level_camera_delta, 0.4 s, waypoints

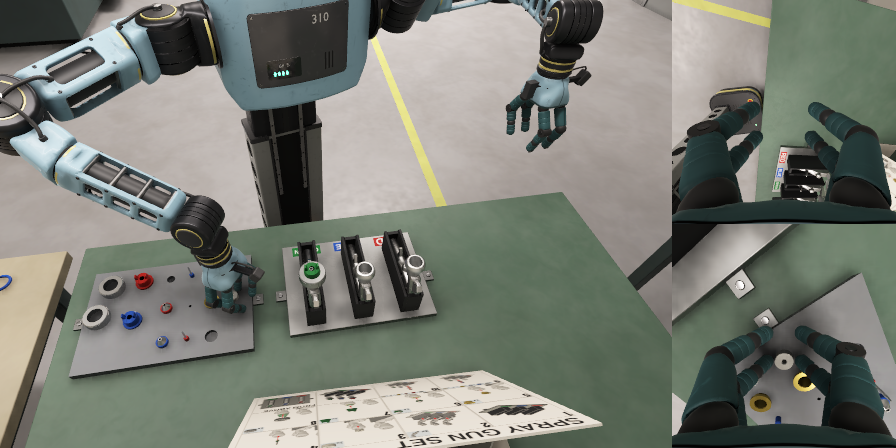R -191 698 394, 12 99 -5, -39 0 -92, 22, tips 19 -19 131, 19 19 131, -19 21 131, -19 -20 131. L 407 500 666, 2 100 -9, 31 -9 -95, 49, tips 19 33 131, 19 -33 131, -19 -33 131, -19 33 131. Base. Camera 715, 1 77 64, 100 -1 0

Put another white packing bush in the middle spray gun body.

R500503500500500499487t500504499i500491498m500491498r500510498 L500500500500500500501t500501500i500499500m500499500r500500500 B500500500
